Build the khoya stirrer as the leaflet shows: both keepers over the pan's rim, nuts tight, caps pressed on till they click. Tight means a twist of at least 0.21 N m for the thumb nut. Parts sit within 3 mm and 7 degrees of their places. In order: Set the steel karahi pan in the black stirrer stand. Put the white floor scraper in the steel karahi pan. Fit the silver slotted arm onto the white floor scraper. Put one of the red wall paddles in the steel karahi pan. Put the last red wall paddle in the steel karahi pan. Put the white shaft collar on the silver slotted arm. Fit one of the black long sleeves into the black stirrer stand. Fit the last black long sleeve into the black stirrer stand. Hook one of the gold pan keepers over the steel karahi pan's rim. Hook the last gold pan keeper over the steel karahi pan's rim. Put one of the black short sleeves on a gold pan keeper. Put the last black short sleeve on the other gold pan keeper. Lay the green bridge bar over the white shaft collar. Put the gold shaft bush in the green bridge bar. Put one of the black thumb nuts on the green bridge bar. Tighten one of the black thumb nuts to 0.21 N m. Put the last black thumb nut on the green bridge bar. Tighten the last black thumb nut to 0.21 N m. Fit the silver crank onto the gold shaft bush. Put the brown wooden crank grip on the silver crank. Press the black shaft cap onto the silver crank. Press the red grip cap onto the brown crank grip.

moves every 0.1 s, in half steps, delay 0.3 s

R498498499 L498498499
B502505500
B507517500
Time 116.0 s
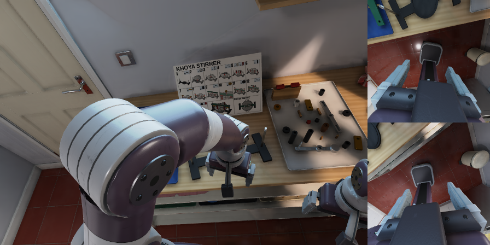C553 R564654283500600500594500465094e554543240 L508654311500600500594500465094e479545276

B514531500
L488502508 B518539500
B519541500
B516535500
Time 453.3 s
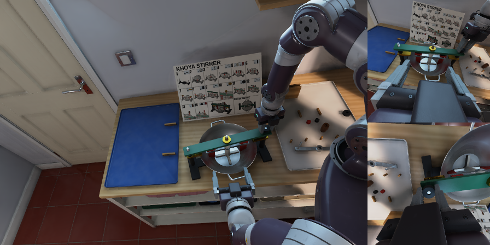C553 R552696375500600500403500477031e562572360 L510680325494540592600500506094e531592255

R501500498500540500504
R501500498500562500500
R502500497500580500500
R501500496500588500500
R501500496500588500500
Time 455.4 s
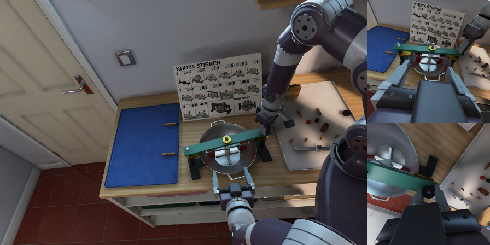C553 R552697375500600500581500559031e561571361 L510680325494540592600500506094e531592255

R501500498500590500500
R501500498500588500500
R501500498500588500500
R501500498500588500500
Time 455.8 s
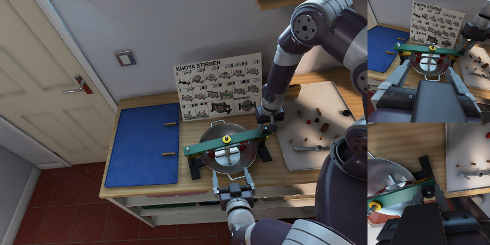C553 R552697375500600500600500497031e561572361 L510680325494540592600500506094e531592255

R501500498500590500500
R501500498500588500500
R501500498500588500500
R501500498500590500500
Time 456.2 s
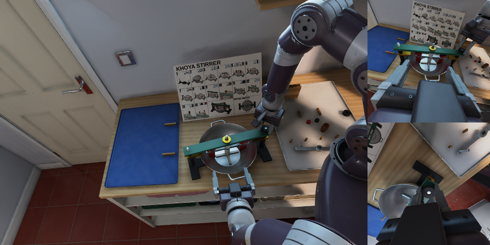C553 R552697375500600500577500436031e561572361 L510680325494540592600500506094e531592255

R501500498500588500500
R501500498500588500500
R501500498500588500500
R501500498500586500500
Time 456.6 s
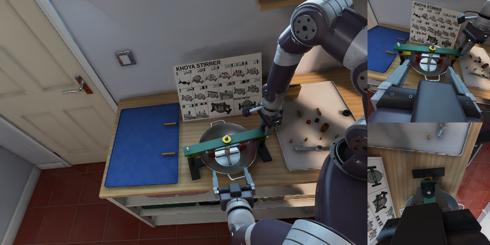C553 R552697375500600500521500402031e561572361 L510680325494540592600500506094e531592255

R501500498500570500500
R501500498500552500500
R501500498500528500500
hold
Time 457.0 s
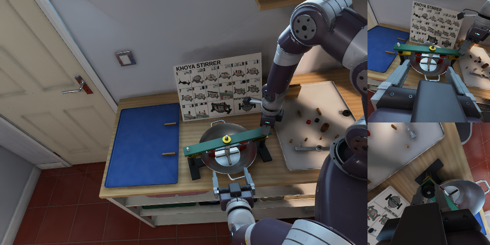C553 R552697375500600500458500409031e561572361 L510680325494540592600500506094e531592255

hold
R501500498500498500515
R501500498500498500509
hold
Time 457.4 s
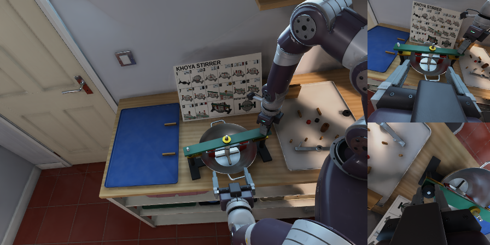C553 R552697375500600500437500422031e561572361 L510680325494540592600500506094e531592255

hold
hold
hold
R501498496500480500500
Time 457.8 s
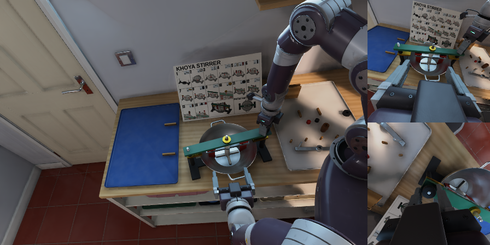C553 R552697375500600500437500422040e561572362 L510680325494540592600500506094e531592255

R501498496500456500500
R501498498500430500500
R501498498502410501500
R502498497502402501500
R502498497500400500500
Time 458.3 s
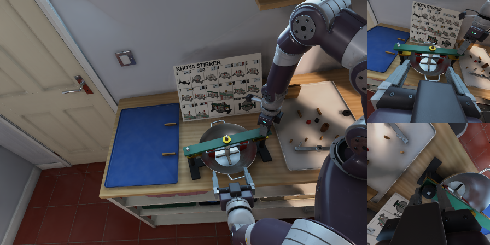C553 R552697375500600500450500413040e561572361 L510680325494540592600500506094e531592255

R502496497500400500500
R502498497500400500500
R502498497500398500500
R500498497500398500500
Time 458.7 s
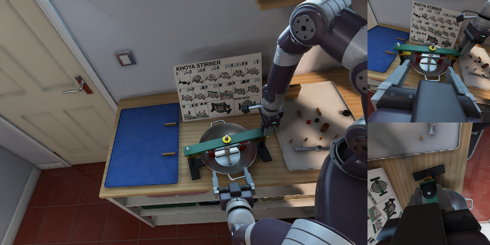C553 R552697375500600500518500402040e561572362 L510680325494540592600500506094e531592255

R500496497500400500500
R501498496500400500500
R502498497500400500500
R502498497500400500500
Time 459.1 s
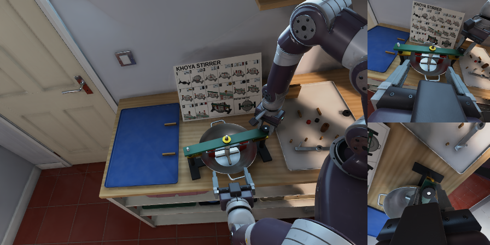C553 R552697375500600500581500441040e561572361 L510680325494540592600500506094e531592255

R501498498500400500500
R501498498500400500500
R501498498500398500500
R502498497502398501500
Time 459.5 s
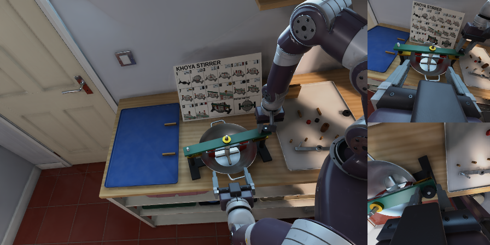C553 R552697375500600500599500511040e561572361 L510680325494540592600500506094e531592255

R502498497502400501500
R501496498500400500500
R500496497501400498500
R501498496501400498500
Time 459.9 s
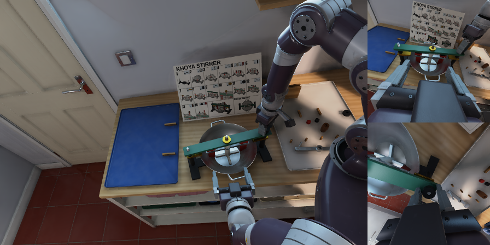C553 R552697375500600500565500576040e561572361 L510680325494540592600500506094e531592255

R502498497500400500500
R501498498500400500500
R502498497500400500500
R502498497500398500500
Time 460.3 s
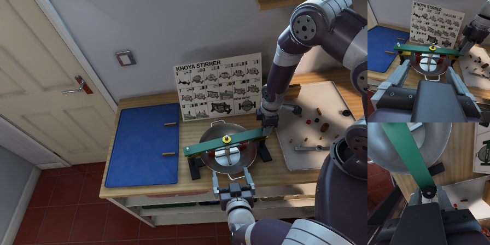C553 R552697375500600500496500600040e561572361 L510680325494540592600500506094e531592255

R502498497500398500500
R500498497502400501500
R500498497502400501500
R501498498500404500500
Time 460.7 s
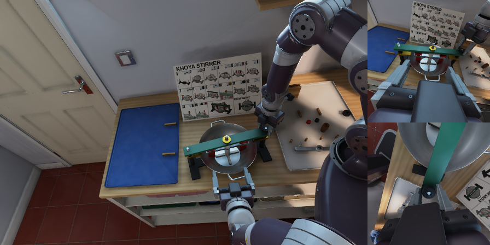C553 R552697375500600500429500570040e561572362 L510680325494540592600500506094e531592255

R502498497500420500500
R502498497500442500500
R500498497500470500500
R500498497500490500500
